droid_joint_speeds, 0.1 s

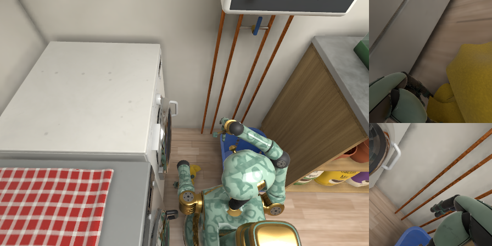R joints 148 2 75 68 114 86 -118, 394 17 616, 0 0 -100, 100 0 0, 81, tips 13 -10 103, 18 89 104, 3 90 105. L joints 69 6 8 85 45 38 19, 272 226 29, -8 -22 -97, -34 -91 24, 29, tips 13 -9 105, 13 -63 105, 5 -36 63. Torso joints 98. Camera -115 217 1439, 56 -1 -83, 1 -100 2

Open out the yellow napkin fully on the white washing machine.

[0.00, 0.00, 0.00, 0.00, 0.00, 0.00, 0.00, 0.00, 0.000, 0.000, 0.000, 0.000, 0.000, 0.000, 0.000, 0.000, 0.000, 0.00, 0.00, 0.00, 0.00, 0.00, 0.00, 0.00, 0.71, 0.000, -0.011, 0.000, 0.000, 0.015, 0.000, 0.000, 0.000, 0.000, 0.000]
